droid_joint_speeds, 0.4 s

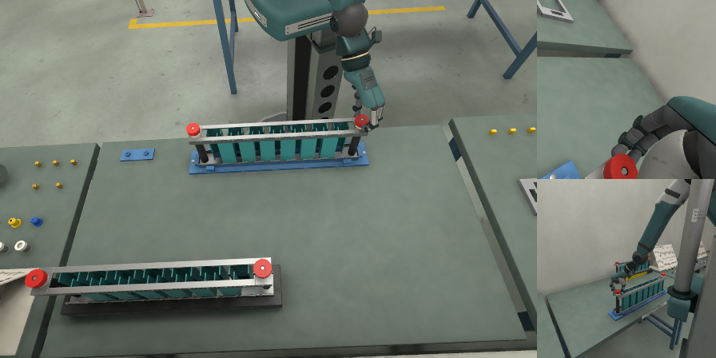R joints -92 30 126 -13 0, 24 491 160, 0 0 -100, -4 100 0, 23, tips 11 28 124, 24 64 125, 6 68 124. Torso joints 736. Base. Camera 421 900 773, -16 -48 -86, -93 38 -4

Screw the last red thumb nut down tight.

[0.01, 0.00, 0.02, -0.02, 0.16, 0.91, 0.003, -0.002, 0.000, 0.000, 0.000, 0.000, 0.000, 0.000, 0.000, 0.000, 0.000, 0.000, 0.000]
